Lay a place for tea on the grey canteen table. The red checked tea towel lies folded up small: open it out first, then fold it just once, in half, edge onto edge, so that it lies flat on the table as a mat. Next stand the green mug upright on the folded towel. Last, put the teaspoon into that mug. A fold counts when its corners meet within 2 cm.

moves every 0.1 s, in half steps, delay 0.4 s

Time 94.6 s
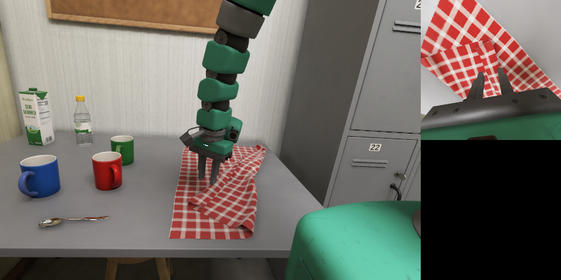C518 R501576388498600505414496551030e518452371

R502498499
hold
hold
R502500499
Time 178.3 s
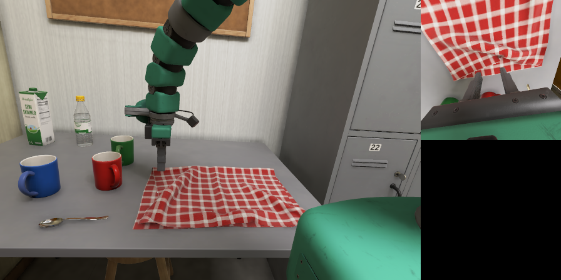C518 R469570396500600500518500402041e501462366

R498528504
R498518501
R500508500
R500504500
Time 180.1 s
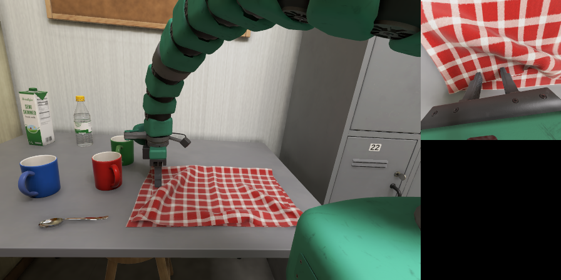C518 R463589407501600500523500403041e489483370

R501500497500500500494
hold
R499500498500500500493
hold
R502500499500500500493
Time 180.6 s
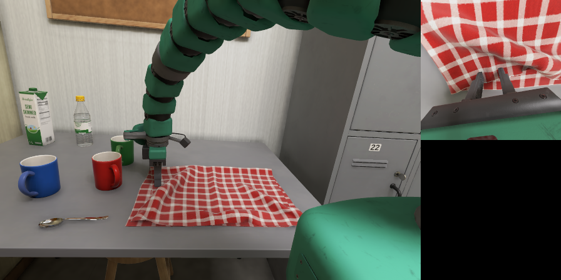C518 R463589407500600500523500403028e489483370

hold
R501500497
hold
R502500499
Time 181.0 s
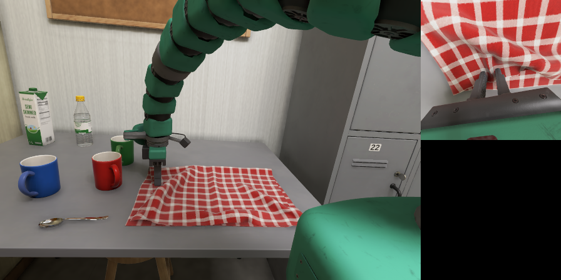C518 R463589407500600500523500403014e489483370

Re499508494
hold
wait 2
R499500498500500500495
R499500498500500500493
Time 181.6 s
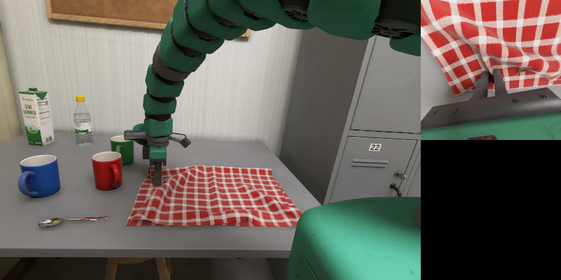C518 R463589407500600500523500403014e489483370

R502500499500500500493
R502500499500500500495
hold
hold
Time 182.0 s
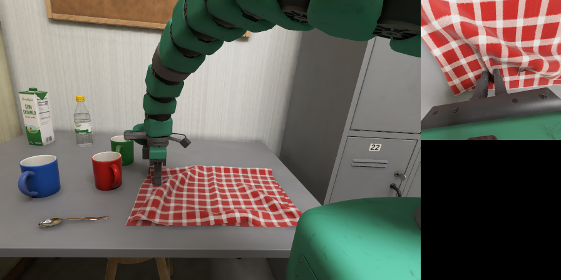C518 R463589407500600500523500403008e489483369

hold
hold
hold
R500500500
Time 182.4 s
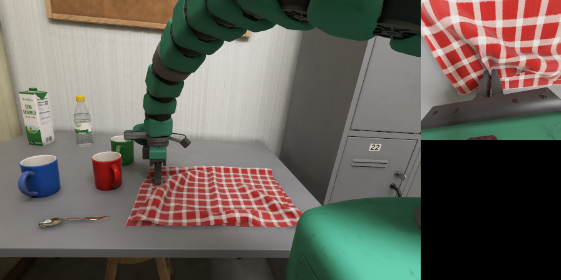C518 R463589407500600500523500403003e489483369

R498494501500502500500
R497488502500506500500
R490484506500510500500
R482484508500512500500
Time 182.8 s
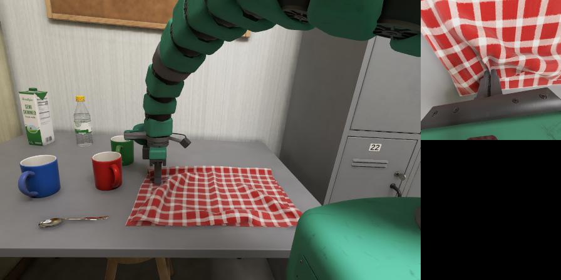C518 R463589407500600500523500403003e489483369

R476488510499512498500
R476496510502514499500
R478502510502512499500
R481502507500510500500
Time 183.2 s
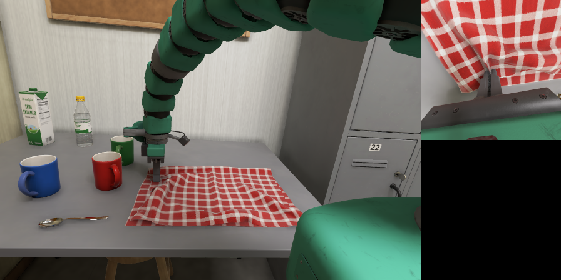C518 R461587408500600500517500402003e488482369

R489504504
R497500502501502502500
hold
hold
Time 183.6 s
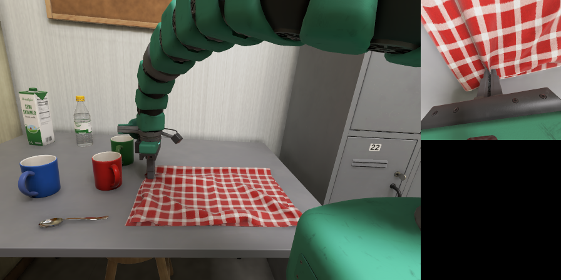C518 R456587410501600500509500400003e484486368

hold
R502502499
R502506499
R500508500
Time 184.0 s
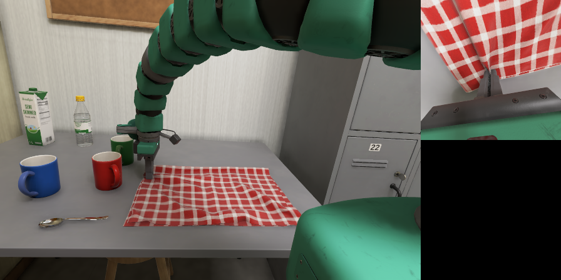C518 R455588410500600500507500400003e483488369

R500504500500500500510
R499500505
R499498510500500500517
R497498511
R498498508500500500507
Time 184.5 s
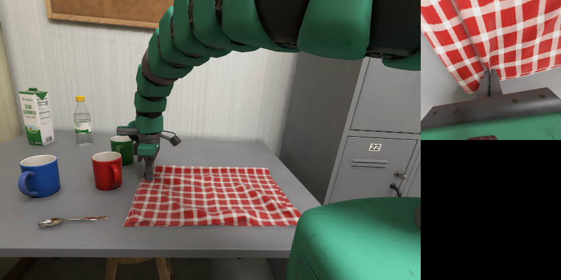C518 R456589410500600500507500400003e483489369

R499498505
R501498506500500500507
R501498506
R501498506500500500504
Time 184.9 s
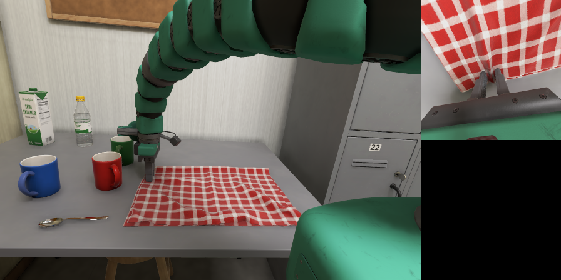C518 R455589412500600500507500400020e483490370

R500498504
R501498506
hold
R498498501
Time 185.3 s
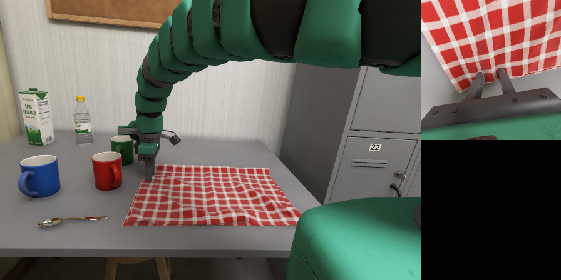C518 R455589414500600500507500400034e483491371

hold
hold
hold
R506472494500500500503
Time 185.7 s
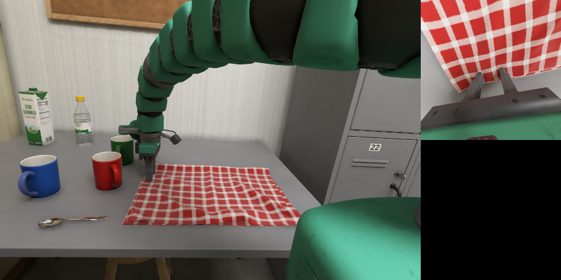C518 R455589415500600499507499400038e483492371

R513450490500496500505e508454490
R518456487500486500500
R520478483500472500507
R530492480500466500500
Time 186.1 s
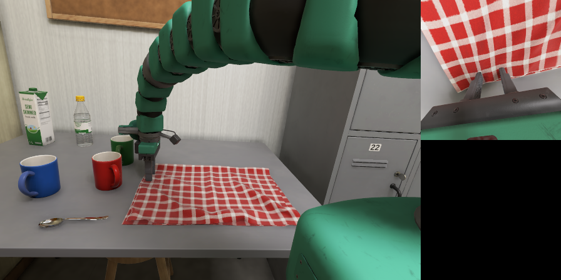C518 R455589415501600499507499400038e483492371

R532492476500466500500
R534494475499466498500
R534494475500466500505
R535494477500466500500
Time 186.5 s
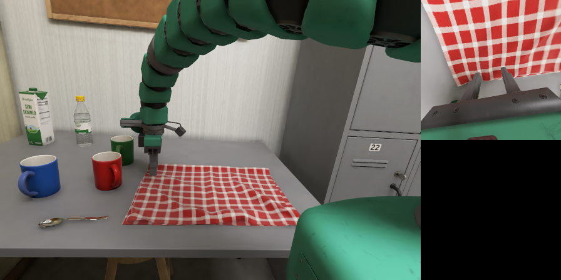C518 R459582412500600500521500402045e486482370

R534494475500466500500
R534494475497466499500
R535494477497466499504
R532494476500466500500
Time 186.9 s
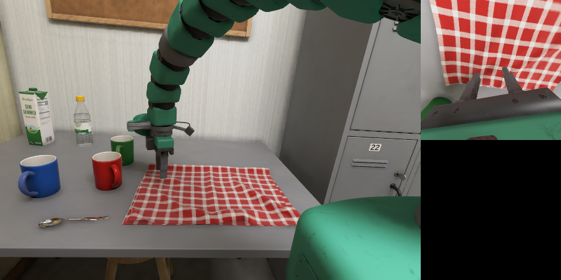C518 R467581407500600501545500411050e493474371

R534492475500466500500e538482501
R535496473500466500500
R529494478500470500500
R520494486497480499500
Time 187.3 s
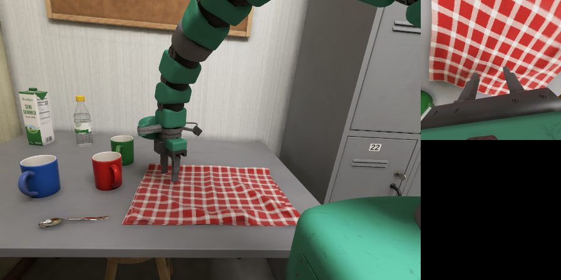C518 R474581402500600500567500425054e501469373

R507496496497494499503
R502500499
hold
R502498499500500500500
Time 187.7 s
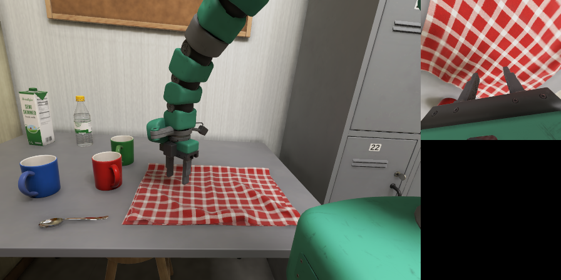C518 R481580397500600501582501443054e508465374

hold
hold
hold
R501518497
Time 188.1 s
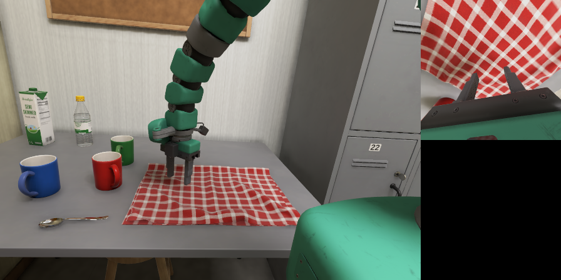C518 R481580397500600500583500444057e509464374

R502540496
R499542494
R492528491
R480516474
R474506460
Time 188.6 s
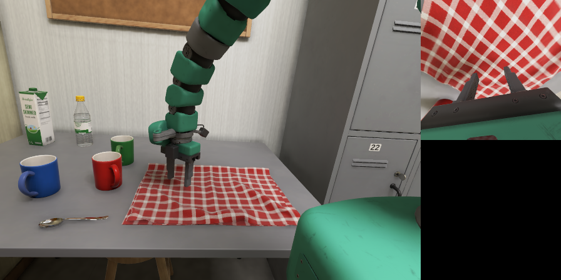C518 R482583397500600500583500444057e509466374

R469498451
R469498451500500500497
R468498449500500500496
R467496452
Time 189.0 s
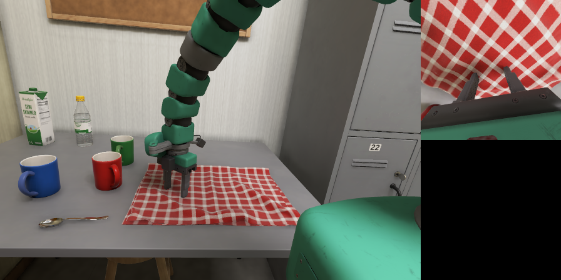C518 R479589393500600500583500444057e505471373

R465496453500500500503
R467498452
R467498452
R469498451
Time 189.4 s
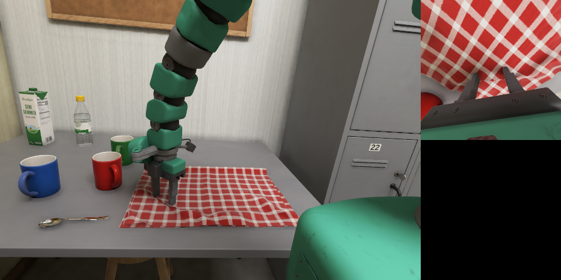C518 R472589383500600501583500444053e499470368

R469498451
R471492454
R481468467
R498444485498498501500
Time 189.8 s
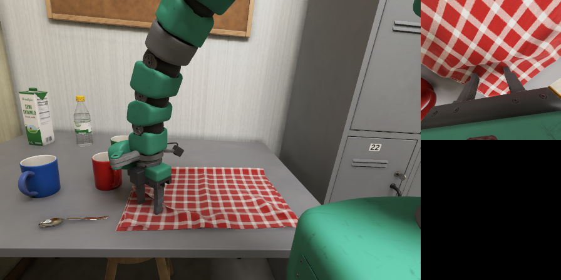C518 R465589373501600501583500444056e491469361

R538446510498492501500e552454521
R576464530500486500500e576466539
R596482541500482500500e583478551
R601492543499480498500e584486553
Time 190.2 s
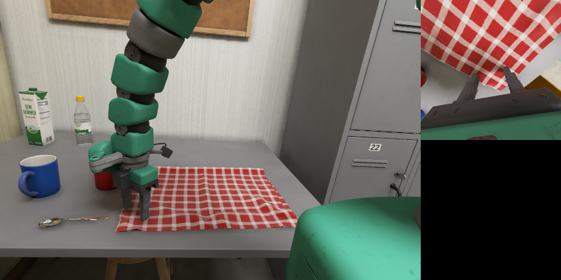C518 R460585364501600501583500444056e486466354

R602500544499480498500
R603500541499480498500
R601498543500482500500
R601498543500482500500
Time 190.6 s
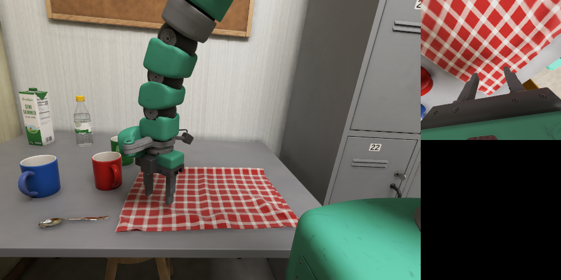C518 R476579371500600501588501453056e499458360

R600498541501480497500
R596498541501482497500
R580498534501486497500
R562498526500488500500
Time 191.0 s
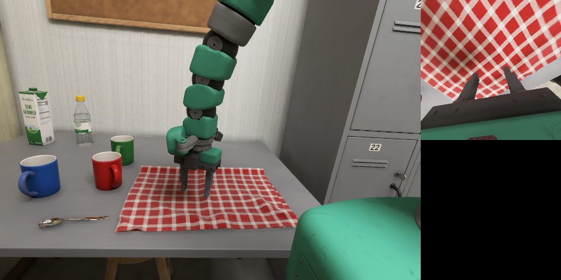C518 R498579380499600500594501467056e518456371

R533498513
hold
R500498500501500497500
hold
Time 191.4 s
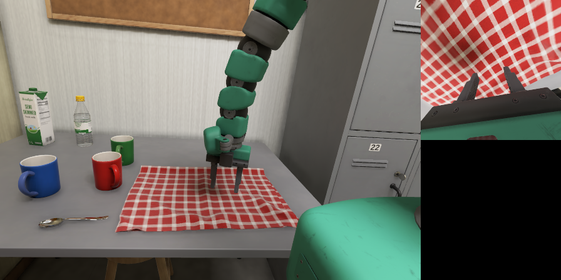C518 R517579388500600500598500479056e536456378

R497496499500502500504
R487488505501514502500
R474480515502528503503
R469476518503534505500
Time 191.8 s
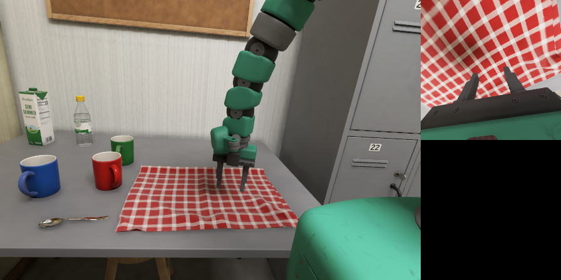C518 R519579389500600500598500481056e541456380

R468476516503536505504
R468478516501536506500
R468478516501534506504
R470476515503534505500
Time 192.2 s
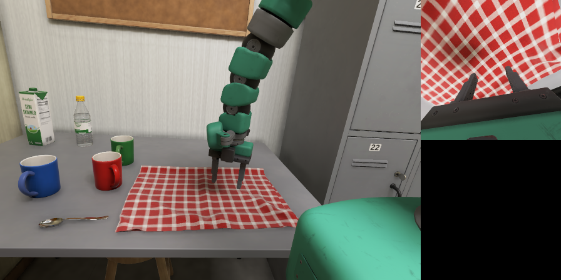C518 R516577391498600501595502467063e540455379

R468476516503534505503
R465478520503536505500
R464478521503536505504
R460478523504534507500
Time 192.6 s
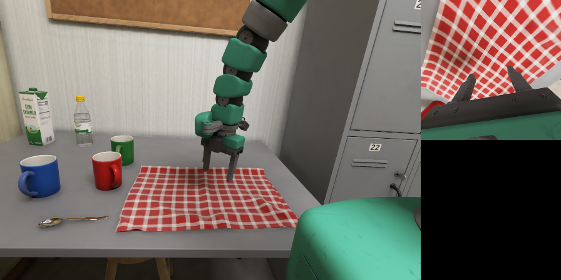C518 R509572395495600504583506444071e537452378

R459478522502534508504
R457480521502534508500
R454482525502534508504
R451482527502534511500
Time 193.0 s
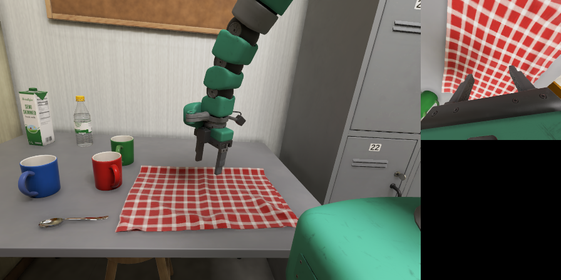C518 R501568399493599507564510424078e532449377

R449482528502532515505
R448482526502532515500
R444482528502532515504
R444482531504532514500
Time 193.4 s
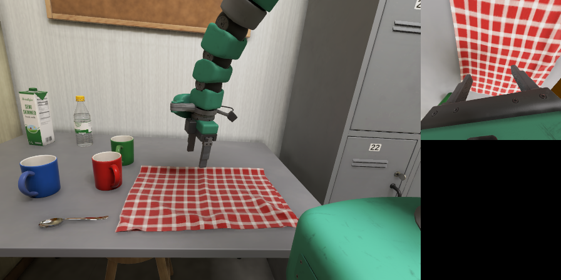C518 R491564405490599511542514410086e526448376

R442482532504532514505
R441484530502532515500
R439484531502532515504
R442486532504532514500
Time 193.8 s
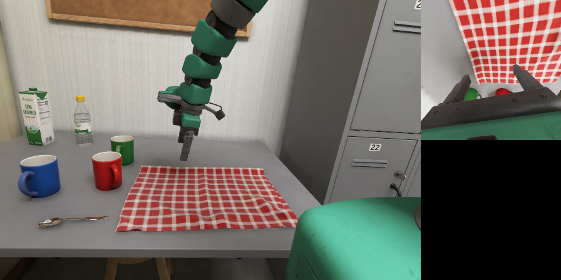C518 R480561411482597515517518403095e521449376

R444490528504532514504
R447490529502532515500
R446488530502532515500
R438490532502532515500
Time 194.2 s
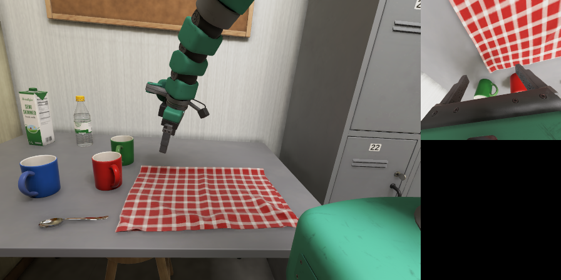C518 R467558418477595520492519402104e513450375

R430494534501532518500
R424498540499530519500
R423500538499530519500
R423504536499530519500
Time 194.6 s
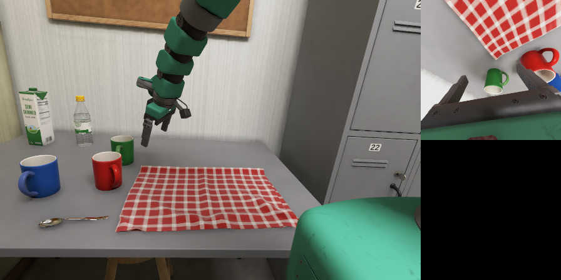C518 R455556424473592527466517407108e505453374

R429506533499530519500e449558488
R434508530499528519500
R442506527500524516500
R468502516502514511500
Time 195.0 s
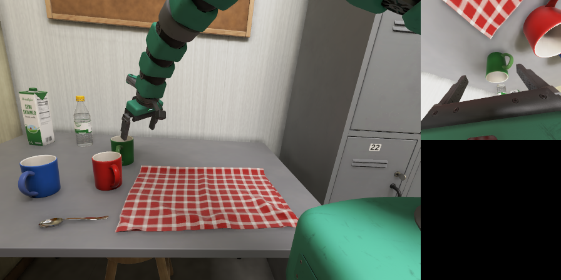C518 R438557432468589532444510418108e494461374

R487498505
hold
R499500498500500500500
R502502499
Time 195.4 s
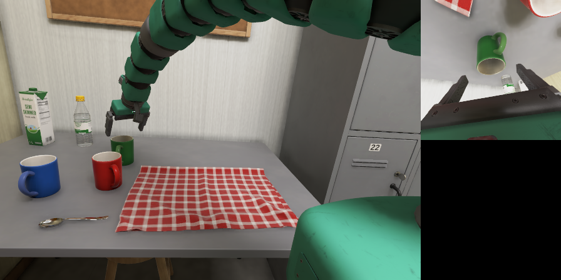C518 R425559438464586537429501430108e484473372

R496524505
R489550513
R483570519
R484572524
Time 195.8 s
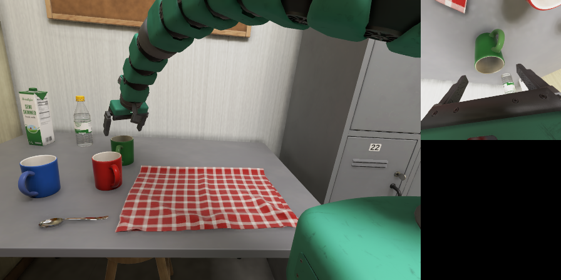C518 R424559438463585538428500430108e483475372

R486560520
R488542514
R495522507
hold
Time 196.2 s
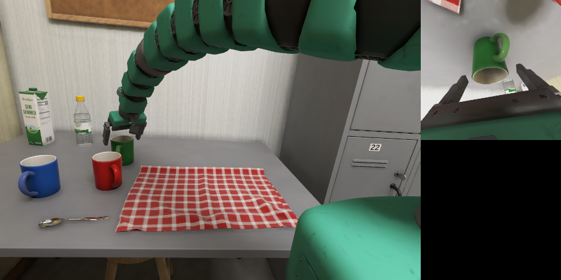C518 R422570441464585538428500430108e481485374

hold
R502496499500500500460
R500498500500500500460
R499498498500500500460
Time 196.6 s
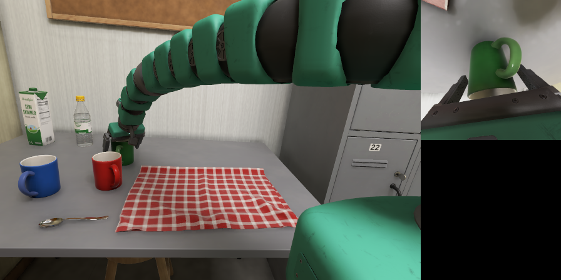C518 R419579444463585538428500430108e479500375

R499498498500500500460
R501498497500500500490
R501498497500500500490
R500498500500500500490
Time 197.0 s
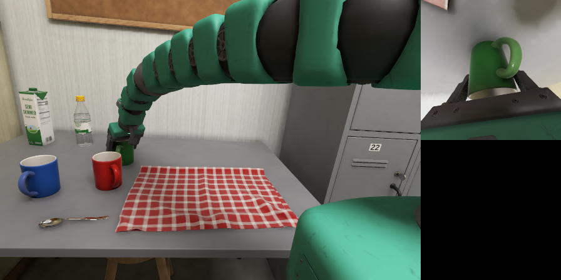C518 R419579444463585538428500430079e479500376

R500498500
hold
hold
hold
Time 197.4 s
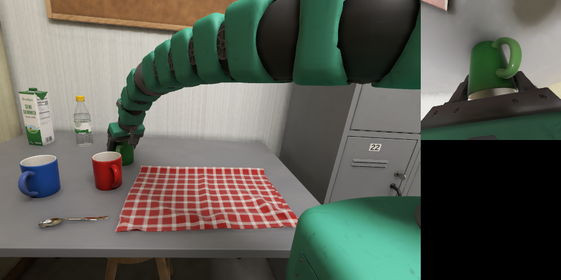C518 R420579444463585538428500430079e479499375

R506468494
R516440491
R536436479500502500500e515422478
R556458469500506500500e527428468
R574474456500508500500e546426471
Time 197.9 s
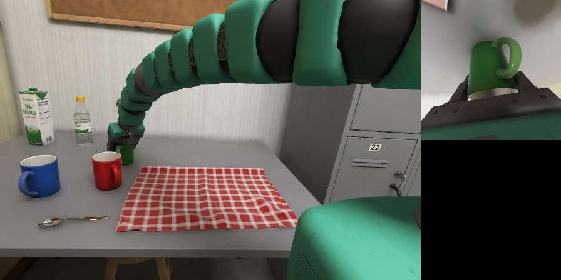C518 R420579444463585538428500430079e479500376

R585486450499506498500e557436478
R585494448499506498500e568450481
R580496451e573464485
R571496456500504500500e571478486
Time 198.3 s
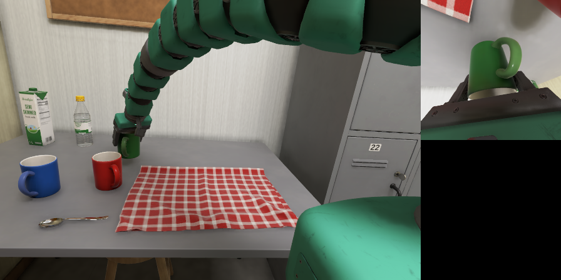C518 R429568439464584539426500432079e483484372

R557498462497504499500e560490483
R544496472497504499500e548494491
R541500478499504498500e547492500
R540498477e548488511
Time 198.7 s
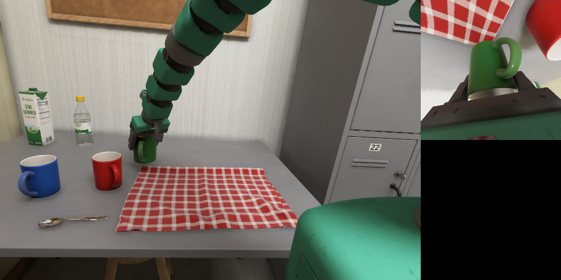C518 R447568429465584541424500435079e498473368

R538496478500502500500e552484518
R538492478e554484521
R541494476498502501500e557486522
R543494475498504501500e556484520
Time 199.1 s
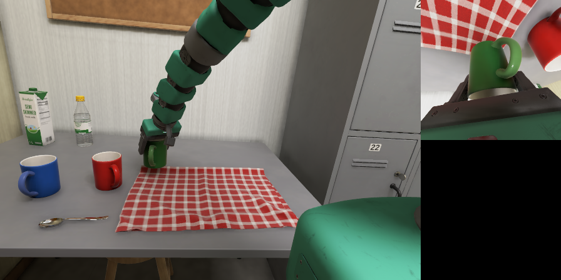C518 R457568423467585541422501437079e510471365

R546494475e555488519
R560498467497504499500e567494516
R580498458497506499500e586498517
R587506454498506501500e593504517
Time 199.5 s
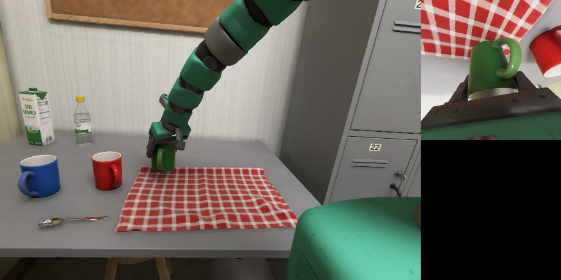C518 R465568418468585542421501439079e521469368

R587526454497508502500e584518516
R564538467
R537540483e514522512
R517532493e494512510
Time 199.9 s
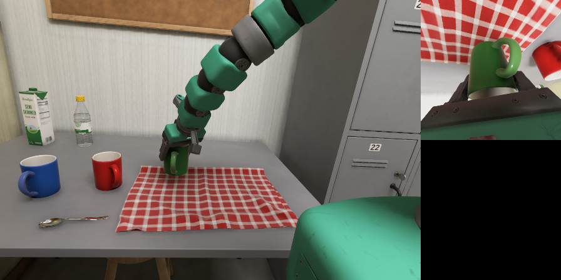C518 R478567411469584544420502441079e537467371

R508512498e490506506
Re497502502
hold
hold
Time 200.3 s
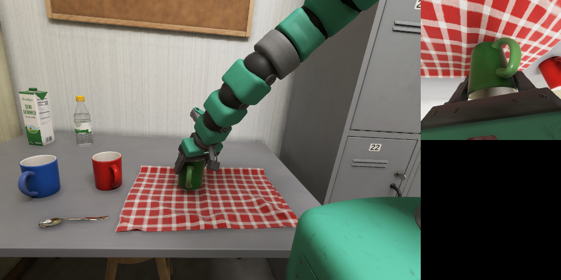C518 R489576405469585544418500443079e549473373

hold
hold
hold
R500500500e495498503
